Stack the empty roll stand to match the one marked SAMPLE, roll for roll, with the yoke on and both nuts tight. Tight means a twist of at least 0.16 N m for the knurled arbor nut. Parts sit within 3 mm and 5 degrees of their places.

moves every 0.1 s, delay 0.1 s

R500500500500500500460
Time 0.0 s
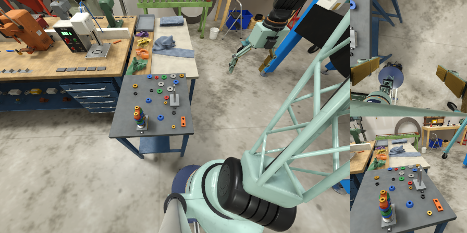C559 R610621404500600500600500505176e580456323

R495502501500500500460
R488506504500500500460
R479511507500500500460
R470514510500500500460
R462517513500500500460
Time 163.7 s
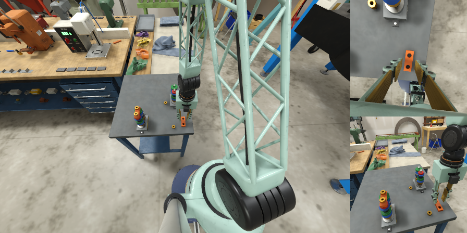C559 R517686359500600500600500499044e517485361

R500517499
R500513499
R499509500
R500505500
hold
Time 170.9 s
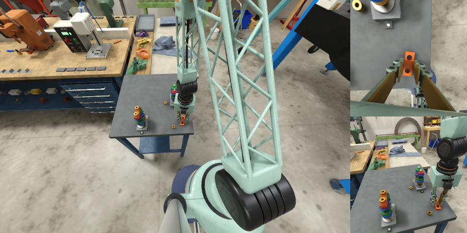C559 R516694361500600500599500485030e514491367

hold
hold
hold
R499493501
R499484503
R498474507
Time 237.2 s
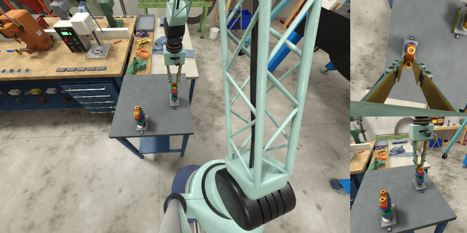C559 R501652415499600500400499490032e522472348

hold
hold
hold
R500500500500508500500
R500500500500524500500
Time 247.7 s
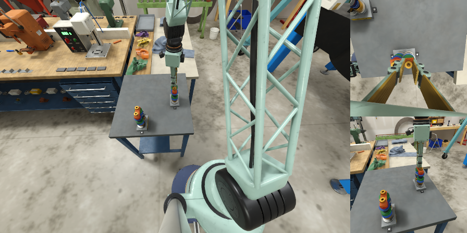C559 R500652415500600500533500594025e522472348

R500500500500540500500
R500500500500539500500
R500500500500539500500
R500500500500540500500
R500500500500540500500
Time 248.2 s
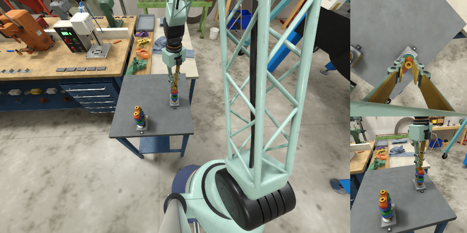C559 R500652415500600500586500551025e522472348

R500500500500539500500
R500500499500539500500
R500500500500540500500
R500500500500540500500
R500500500500539500500
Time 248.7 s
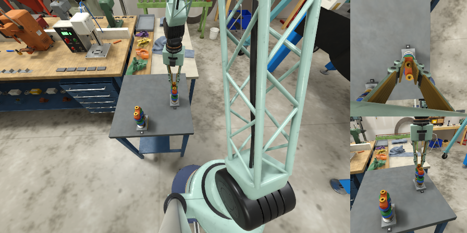C559 R500652415500600500597500476025e522472348

R500500500500539500500
R500500500500540500500
R500500500500540500500
R499500500500539500500
R499500500500539500500
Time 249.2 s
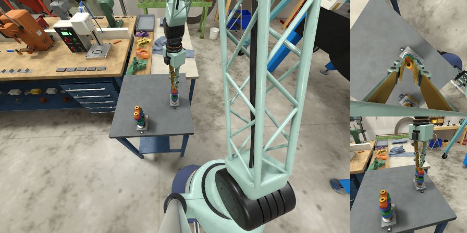C559 R501652415500600500546500411025e522472348

R499499500500540501500
R500499500500540501500
R500499500500539500500
R499499500500539500500
R499499500500539500500
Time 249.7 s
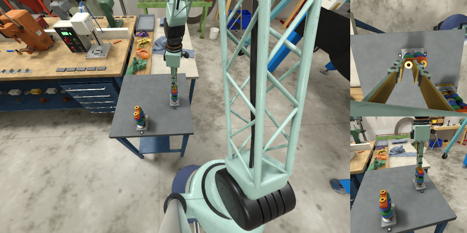C559 R501652415500600500471500404025e522472348

R500499500500539501500
R500499500500540500500
R500499500500538500500
R500499500500524500500
hold
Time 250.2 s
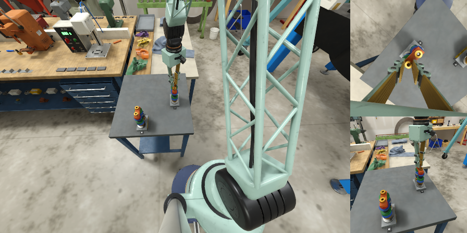C559 R501652415500600500417500445025e522473348

hold
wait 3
R500498501
hold
hold
R500498501500500500514
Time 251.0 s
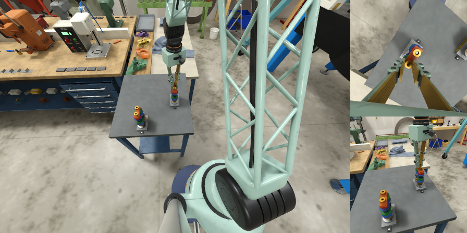C559 R501652415500600500413500450025e522473349

R500498501500500500507
hold
hold
hold
R500500499
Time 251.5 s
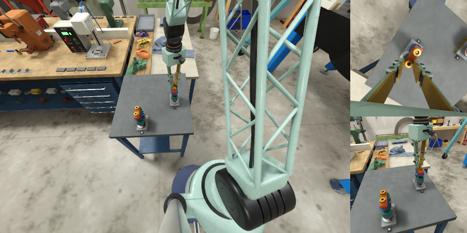C559 R501652416500600500413500450032e522472348

R500500499500492500500
R500500500500476500500
R500500500500464501500
R500500500500461501500
R501500500500461500500
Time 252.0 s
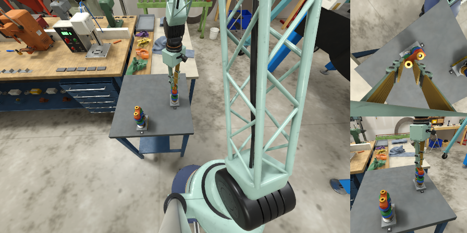C559 R501652415500600500440499420032e522472348

R500500500500460500500
R500500500500460500500
R500500500500460500500
R500500500500461500500
R500500500500461500500
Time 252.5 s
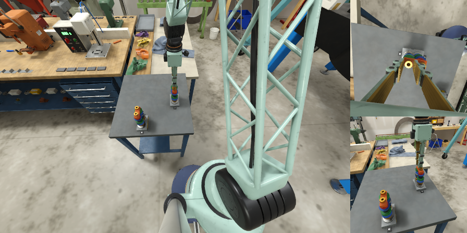C559 R501652415500600500521500402032e522472348

R500500500500460500500
R500500500500460500500
R500500500500461500500
R500500500500461500500
R500500500500460500500
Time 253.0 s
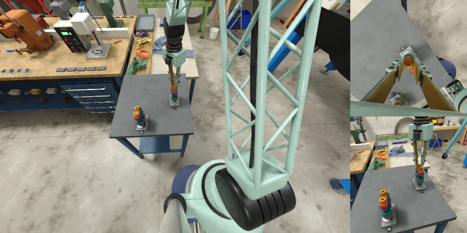C559 R501651415500600500583500445032e522472348

R500500500500460500500
R500500500500461500500
R500500500500461500500
R500500500500460500500
R500500500500460500500
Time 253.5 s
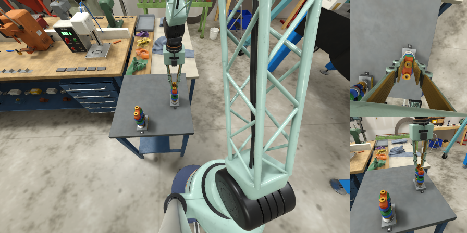C559 R501652415500600500598500519032e522472348

R500500500500461500500
R500500500500461500500
R500500500500460500500
R500500500500460500500
R500500500500461500500
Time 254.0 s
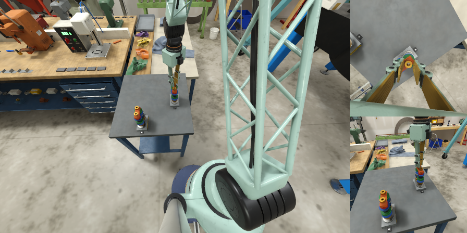C559 R501652415500600500563500578032e522472348

R500500500500461500500
R500500500500460500500
R500500500500460500500
R500500500500461500500
R500500500500461500500
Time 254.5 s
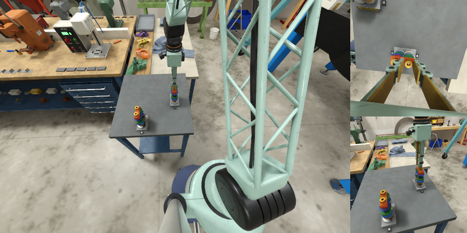C559 R501652415500600500490500600032e522472348

R500500500500460500500
R500500500500460500500
R500500500500461500500
R500500500500460500500
R500500500500460500500
